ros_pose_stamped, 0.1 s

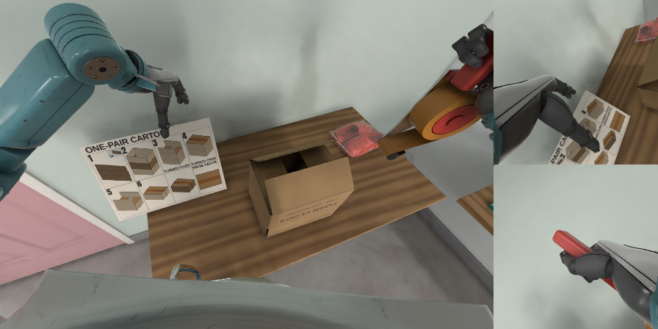R 458 -294 1413, 18 91 37, 94 -27 20, 0, tips 56 68 96, 21 36 78, 7 37 65. L 454 198 1235, 0 0 -100, -100 10 0, 96, tips 16 12 123, 21 -105 124, 4 -106 125. Base. Head 4 54. Camera 94 5 1551, 59 4 -81, 7 -100 0
right_pose: {position: {x: 0.4584, y: -0.2936, z: 1.4132}, orientation: {x: -0.395, y: -0.402, z: -0.692, w: 0.452}}
right_gripper: {position: 0.0000}
right_thumb: {thumb_x: 0.0557, thumb_y: 0.0677, thumb_z: 0.0962}
right_index: {index_x: 0.0207, index_y: 0.0365, index_z: 0.0777}
right_middle: {middle_x: 0.0070, middle_y: 0.0371, middle_z: 0.0651}
left_pose: {position: {x: 0.4536, y: 0.1984, z: 1.2355}, orientation: {x: -0.673, y: 0.740, z: -0.001, w: 0.001}}
left_gripper: {position: 0.0960}
left_thumb: {thumb_x: 0.0156, thumb_y: 0.0121, thumb_z: 0.1231}
left_index: {index_x: 0.0213, index_y: -0.1052, index_z: 0.1244}
left_middle: {middle_x: 0.0041, middle_y: -0.1058, middle_z: 0.1254}
base: {forward: 0.0000, left: 0.0000, turn_left: 0.000}
head: {pan: 0.070, tilt: 0.942}

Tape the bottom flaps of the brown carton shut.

right_pose: {position: {x: 0.4721, y: -0.2975, z: 1.3963}, orientation: {x: -0.388, y: -0.408, z: -0.684, w: 0.464}}
right_gripper: {position: 0.0005}
right_thumb: {thumb_x: 0.0493, thumb_y: 0.0804, thumb_z: 0.0882}
right_index: {index_x: 0.0203, index_y: 0.0339, index_z: 0.0745}
right_middle: {middle_x: 0.0070, middle_y: 0.0404, middle_z: 0.0576}
left_pose: {position: {x: 0.4502, y: 0.1611, z: 1.2235}, orientation: {x: -0.679, y: 0.734, z: -0.001, w: 0.001}}
left_gripper: {position: 0.0935}
left_thumb: {thumb_x: 0.0156, thumb_y: 0.0074, thumb_z: 0.1240}
left_index: {index_x: 0.0213, index_y: -0.1005, index_z: 0.1253}
left_middle: {middle_x: 0.0041, middle_y: -0.1014, middle_z: 0.1254}
base: {forward: 0.0000, left: -0.0002, turn_left: 0.000}
head: {pan: 0.068, tilt: 0.943}
